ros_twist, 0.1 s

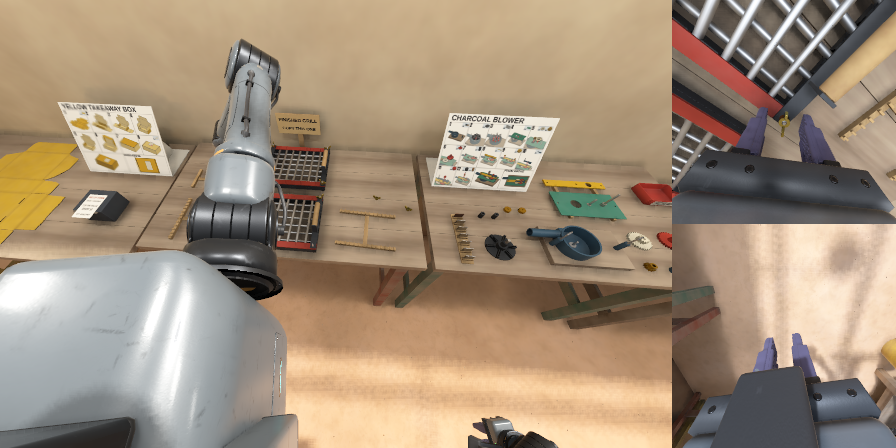R 554 -130 771, 0 -1 -100, 0 -100 1, 24. L -113 712 879, 0 0 -100, -94 -35 0, 44. Base. Head 85 58. Camera 166 69 1604, 5 53 -85, 100 -9 0

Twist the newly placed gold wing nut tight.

right_twist: {linear: {x: 0.000, y: 0.000, z: 0.000}, angular: {x: 0.00, y: 0.00, z: 0.00}}
right_gripper: {position: 0.024}
left_twist: {linear: {x: 0.000, y: 0.000, z: -0.005}, angular: {x: 0.00, y: 0.00, z: 0.76}}
left_gripper: {position: 0.044}
cmd_vel: {linear: {x: 0.000, y: 0.000}, angular: {z: 0.00}}
head: {pan: 0.00, tilt: 0.00}
